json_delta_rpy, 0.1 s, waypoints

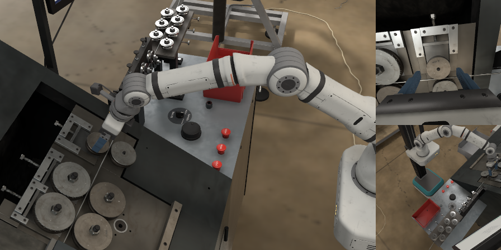R 844 167 282, 50 -1 -87, -2 -100 0, 84. Camera 353 1171 1389, 17 -70 -70, -97 -24 0

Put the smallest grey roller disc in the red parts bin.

{"arm": {"position": {"x": 14.4, "y": -0.3, "z": -26.4}, "rotation": {"roll": 0.4, "pitch": 0.0, "yaw": 0.4}}}
